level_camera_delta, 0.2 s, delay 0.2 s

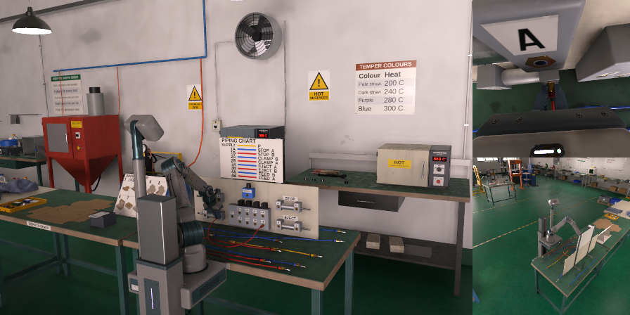R -136 736 2336, 27 86 44, 85 0 -52, 14. Base. Camera 1625, 0 16 99, 100 3 0

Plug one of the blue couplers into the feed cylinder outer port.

R501499497499501500516 B500500501
